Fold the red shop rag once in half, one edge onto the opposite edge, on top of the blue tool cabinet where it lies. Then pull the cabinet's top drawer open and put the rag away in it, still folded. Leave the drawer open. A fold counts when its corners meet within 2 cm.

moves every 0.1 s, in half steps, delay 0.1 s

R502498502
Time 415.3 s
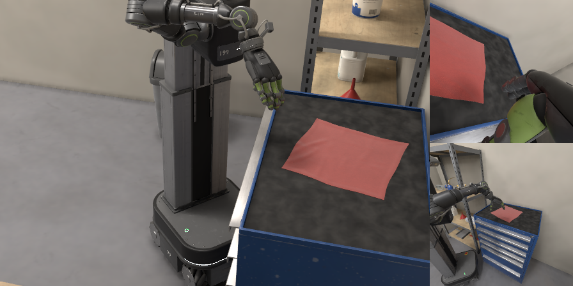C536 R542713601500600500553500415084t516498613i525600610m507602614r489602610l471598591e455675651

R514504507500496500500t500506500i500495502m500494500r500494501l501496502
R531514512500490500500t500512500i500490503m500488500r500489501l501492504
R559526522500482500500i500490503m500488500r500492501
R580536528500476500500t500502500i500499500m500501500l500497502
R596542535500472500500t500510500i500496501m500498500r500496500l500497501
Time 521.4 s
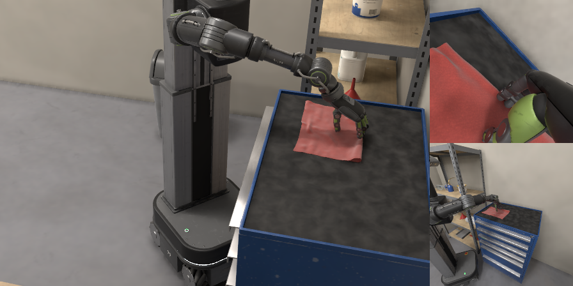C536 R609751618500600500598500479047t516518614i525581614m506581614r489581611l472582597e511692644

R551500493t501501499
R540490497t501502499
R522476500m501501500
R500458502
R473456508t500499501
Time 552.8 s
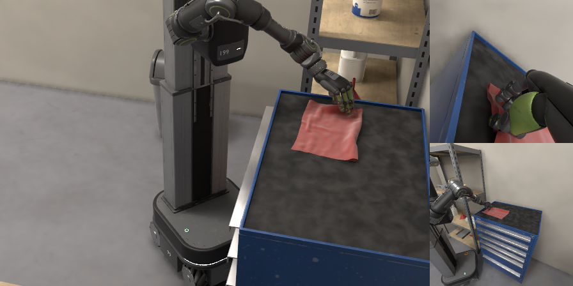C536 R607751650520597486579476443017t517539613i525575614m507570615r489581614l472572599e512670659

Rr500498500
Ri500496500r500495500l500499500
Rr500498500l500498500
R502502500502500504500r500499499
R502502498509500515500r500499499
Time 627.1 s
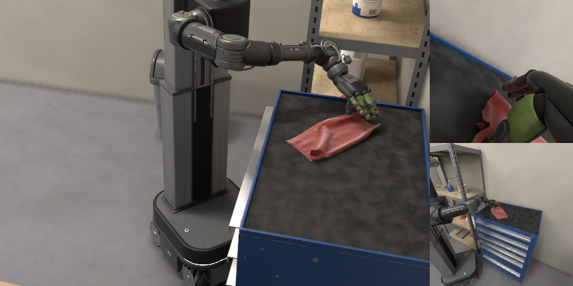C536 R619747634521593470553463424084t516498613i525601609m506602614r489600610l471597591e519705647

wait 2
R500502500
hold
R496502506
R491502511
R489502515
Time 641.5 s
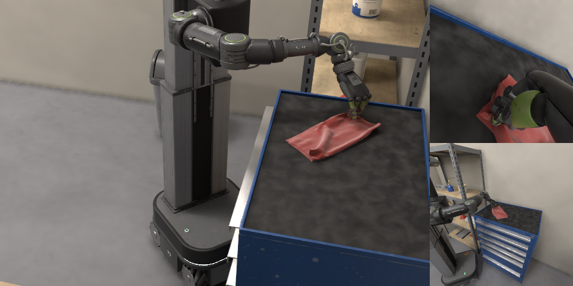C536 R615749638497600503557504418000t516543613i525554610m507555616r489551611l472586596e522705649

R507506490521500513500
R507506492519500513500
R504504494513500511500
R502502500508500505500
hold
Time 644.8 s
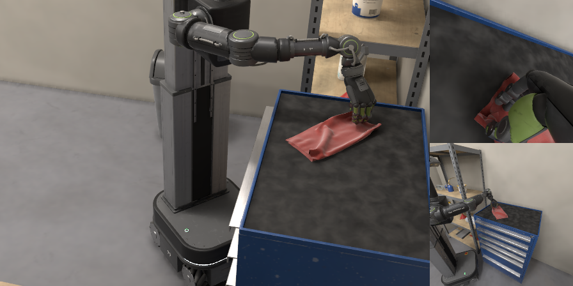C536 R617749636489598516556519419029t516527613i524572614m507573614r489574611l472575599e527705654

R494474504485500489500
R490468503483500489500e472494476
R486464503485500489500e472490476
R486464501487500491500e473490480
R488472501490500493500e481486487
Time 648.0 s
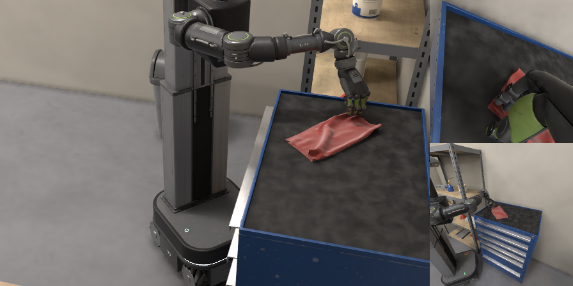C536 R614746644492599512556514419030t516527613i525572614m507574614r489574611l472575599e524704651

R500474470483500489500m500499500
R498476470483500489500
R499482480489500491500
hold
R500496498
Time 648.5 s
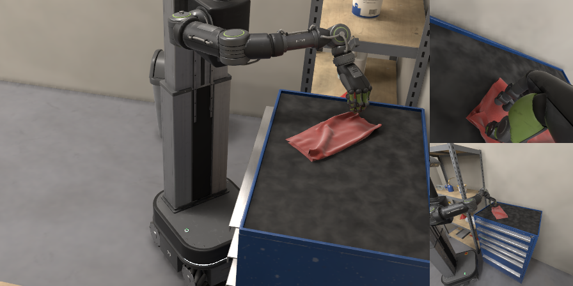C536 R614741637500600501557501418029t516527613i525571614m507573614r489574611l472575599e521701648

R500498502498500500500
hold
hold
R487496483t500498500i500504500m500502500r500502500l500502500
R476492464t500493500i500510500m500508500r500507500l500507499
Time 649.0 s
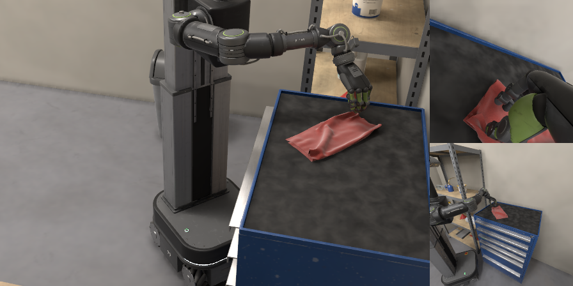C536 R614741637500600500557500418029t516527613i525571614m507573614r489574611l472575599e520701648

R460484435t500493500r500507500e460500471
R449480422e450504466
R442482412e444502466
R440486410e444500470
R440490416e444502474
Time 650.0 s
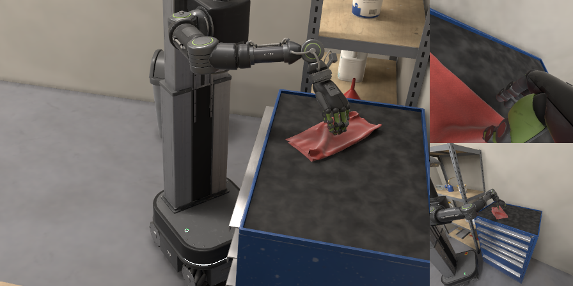C536 R589738601500600500557500418044t516520613i525579614m507581614r489581611l472581598e495703636

R451508449
R464506463
R481502483
hold
R500498502
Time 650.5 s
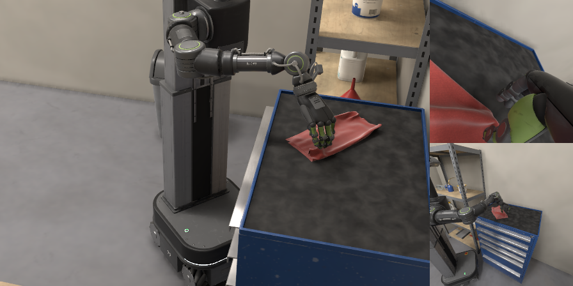C536 R580740590500600500557500418044t516520613i525579614m507581614r489581611l472581598e490705634

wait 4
R502496504
hold
hold
R502498504
hold
hold
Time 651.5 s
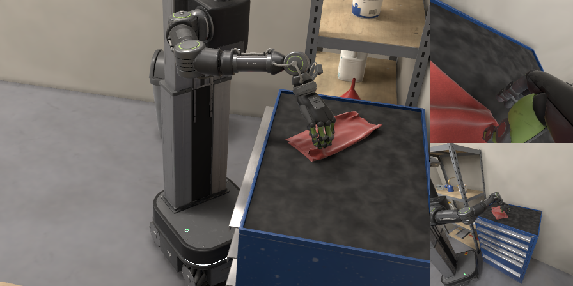C536 R580740591500600500557500418044t516520613i525579614m507581614r489581611l472581598e490704634

R500512502
R502526500
R502536500
R502536500
R502534502
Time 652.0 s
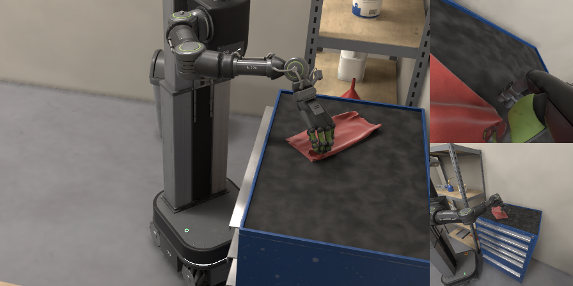C536 R580746590500600500557500418044t516520613i525579614m507581614r489581611l472581598e490706634

R502530502
R502520502
hold
hold
hold
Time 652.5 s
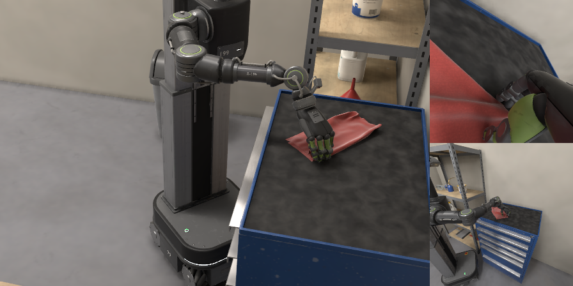C536 R580750590500600500557500418044t516520613i525579614m507581614r489581611l472581598e490708634

R500496500t500503500i500497500m500497500r500497500l500498501
R502498498t500509500i500491500m500492500r500492500l500492501
R504498496t500512500i500489500m500488500r500488500l500489502
R506498496t500511500i500494500m500489500r500489500
R504498496t500503500i500496500m500495500r500495500l500497501e508508501
R504498498t500503500m500497500r500497500l500497500
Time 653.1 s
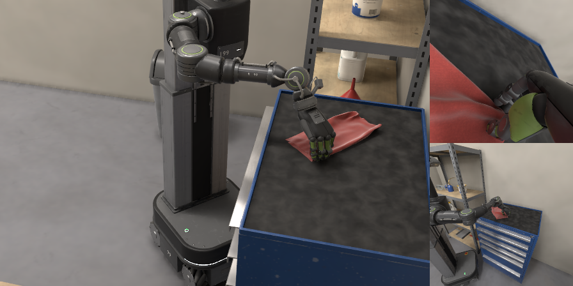C536 R581750589500600500557500418022t516531613i525569614m507569614r489569611l472571599e491708634

R504498498t500503499i500498500r500495500l500494500
R504498498t501508497i500496499m500497499
R504498498t501511496i500494499m500496499r500495500l500497500
R504498496t501509497
hold
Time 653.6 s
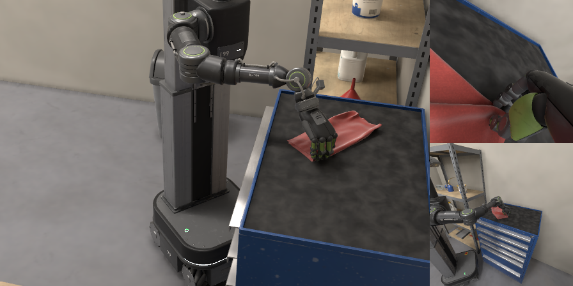C536 R582750587500600500557500418008t517540610i525563613m507565614r489563611l473563599e493709635

Rt499491503i500504501m500501501r500503500l500505500
Rt499495502i500501500m500500501r500498500l500499500
Rt500499501i500499500m500499500r500497500
Rt500496501i500503500m500502500r500504500l499505500
hold
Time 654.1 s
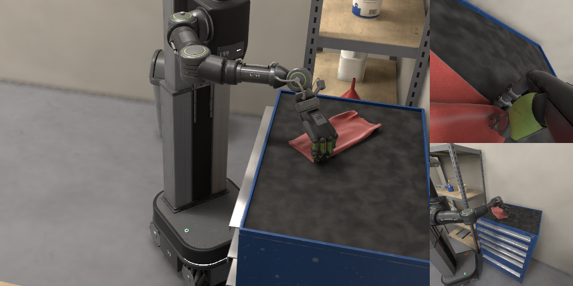C536 R582750587500600500557500418011t517537612i525564613m507565614r489562611l473563599e493709635

Rr500505500l500506500
Rr500502500
R502498502
R504498496
R507492492
R506474494
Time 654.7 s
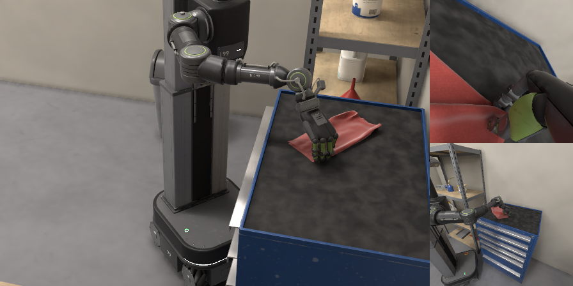C536 R583750586500600500557500418017t517533613i524564613m507567614r489567611l473568599e494709635

R502458504502500500500
R495456512506500502500
R491464519511500509500
R486478527519500515500
R486486535525500518500
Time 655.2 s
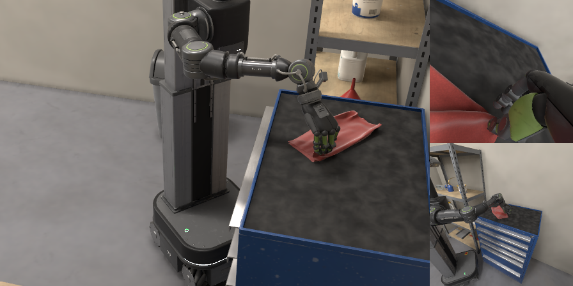C536 R582742588497600505557506418017t517533613i524564613m507567614r489567611l473568599e496704636

R486494533527500518500
R488498525523500516500
R495508514513500511500
R500516504
R504522496502500502500
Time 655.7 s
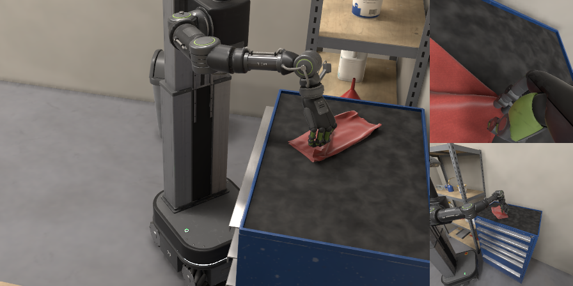C536 R579742594485596522555527421017t517533613i524565613m507567614r489567611l473568599e501703637

R507522492e512516505
R509518491e520516505
R509514491
R509512491
R509510491
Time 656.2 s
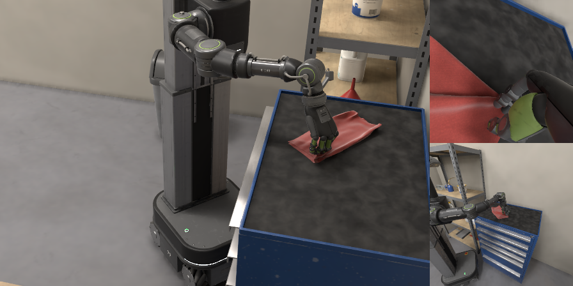C536 R580747591484596523554528421017t517533613i524565613m507567614r489567611l473568599e505706639

R509510491
R509510491
hold
hold
hold
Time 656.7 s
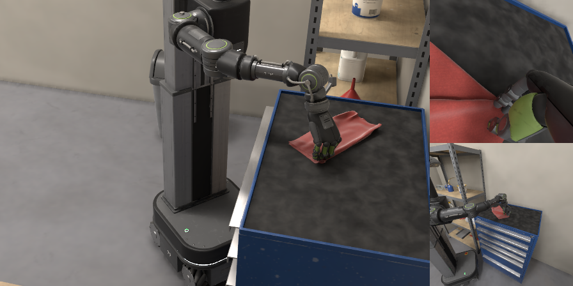C536 R582750589484596523554528421018t517533613i524565613m507567614r489567611l473568599e509706640

hold
hold
R500490502
R500480502
R502464506
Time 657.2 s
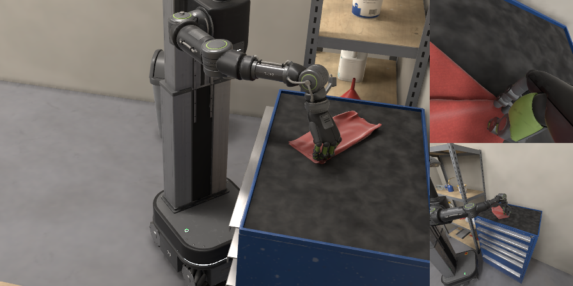C536 R582749589484596523554528421018t517533613i524566613m507567614r489567611l473568599e509706640

R501454512500496500500
R501460520498486498500
R498474528498474498500
R498486536496466496500
R499488544498462496500
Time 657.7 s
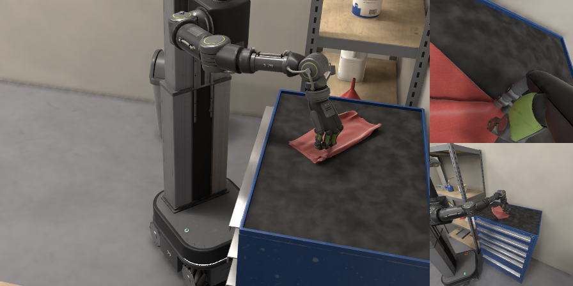C536 R582741592483596520563526427018t517533613i524566613m507567614r489567611l473568599e504703639

R499490548496460496500e463510483
R499490548498460498500e469512490
R499490546498462498500e474510492
R499492542498466498500
R502492534498472496500
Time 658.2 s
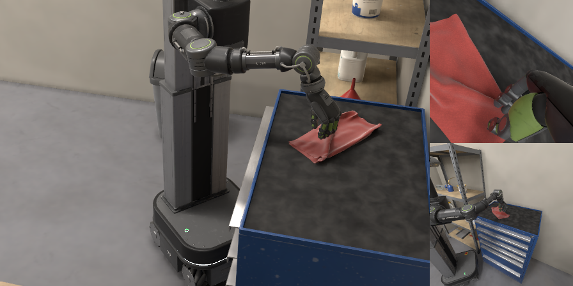C536 R582739603481597511584522451018t517533613i525566613m507567614r489567611l473568599e497705636

R500492526498480498500
hold
R500496506500496500500
hold
hold
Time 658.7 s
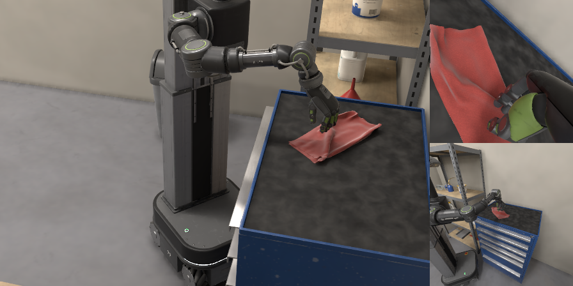C536 R582738607481598508590521461018t517533613i525566613m507567614r489567611l473568599e495705635

hold
R511502509498508498500t500494501i500507501m500506500r500507500l500507500
R525504516496516496500t500490501i500511501m500510500r500509500
R540506525494524494500r500509500l500507499
R550508530493532491500r500506500l500506499e526502506
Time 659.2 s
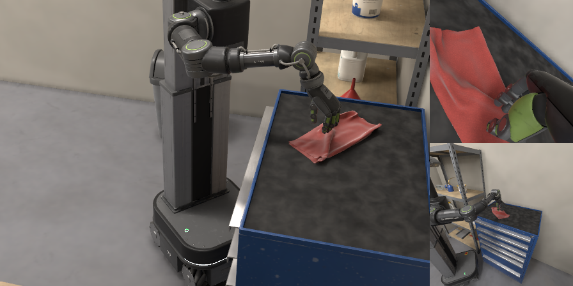C536 R585739608483598508587519455030t517527614i525573614m507574614r489574611l473573599e497704636

R558510532491536489500
R560512534489538487500
R560512534489538487500
R560510534491538487500
R552510530491534489500
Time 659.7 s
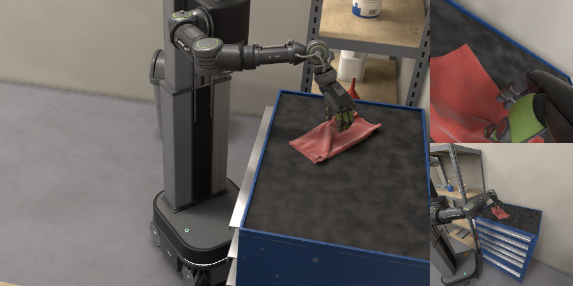C536 R599742615494600504571507430038t516523614i525577614m507577614r489578611l472578598e506704639

R543512523493530491500e543508521
R529516516494520494500e529510516
R517520511498510496500e519510509
R508524507e506512502
R502526504
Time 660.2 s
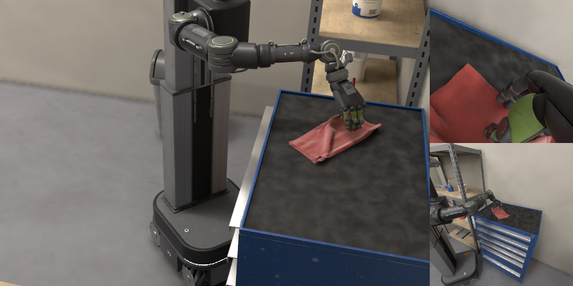C536 R607746619500600500557500418038t516523614i525577614m507577614r489578611l472578598e513705643

R500530504
R498528502
R498518502
hold
hold
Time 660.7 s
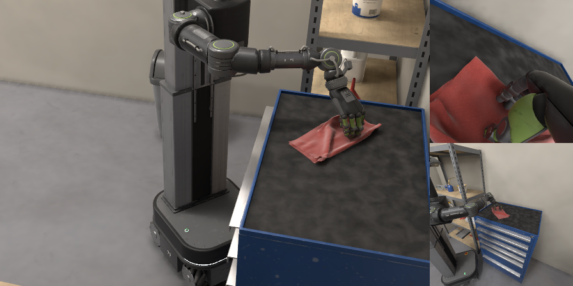C536 R607751619500600500557500418038t517523614i525577614m507577614r489578611l472578598e513707642

Rt500500499
hold
R496504506498496500500t499500499
R489504515500490500500
R480504527500482502500
R473502536500476502500t500502500r500495500l500499500
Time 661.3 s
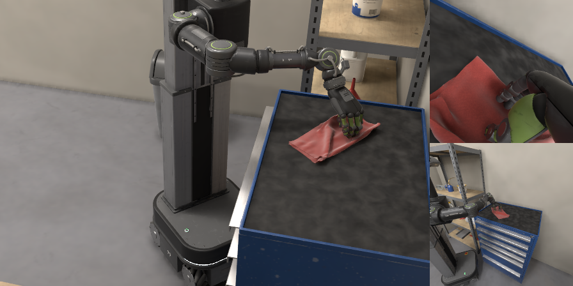C536 R606751621500600500562499421037t516524612i525577614m507578614r489578611l472578598e510707641

R467502538500474502500t501507499i500497500m500498500l500496501
R465502538502472500500t501512498i500494500m500496500e455506481
R463502536502472500500e451510481
R463502536502472502500t500505499r500498500l500497500e455512485
R462502533502472502500t500500501m500497500r500496500l500496500
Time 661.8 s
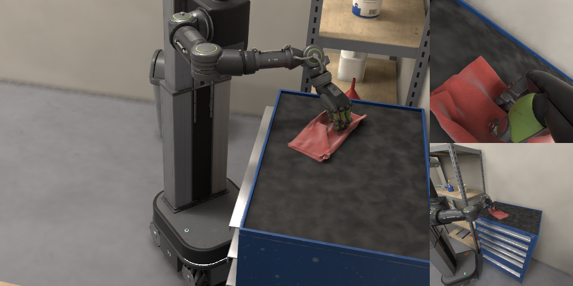C536 R598751630500600499578499437022t517535611i525572614m507575614r489573611l472574599e499708636

R462504531502472502500t500498501m500497500r500496500l500496500
R460502529500472502500t500497501m500498500
R458502527500472502500t500497501m500498500r500497500l500498501
R456502525502472502500
R456502523502470500500t500497501i500501500
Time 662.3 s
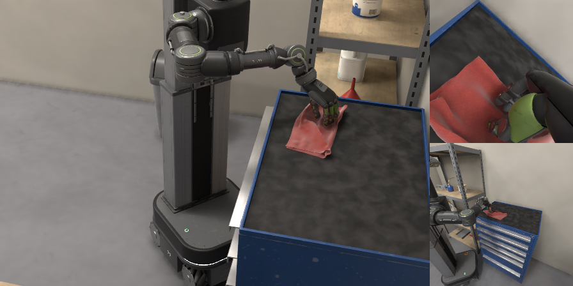C536 R588751636500600499590499457024t517532612i525571614m507572614r489568611l472570599e487709634

R461502519502474500500l500499500
R467502516502478502500l500499500
R477502512502484502500r500499500
R487502507
hold
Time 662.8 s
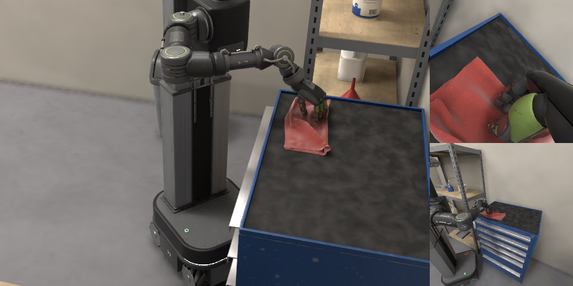C536 R581751639501600500596499472024t517531612i524571614m507572614r489567611l472568599e479709634

hold
hold
R500484500r500501500
R500468502500500502500t500497500r500503500l500503500e506492500
R503458512500500504500t500497500i500502500m500501500r500506500l500505500e516486501
R506464528501498510500r500506500l500506500e524486500
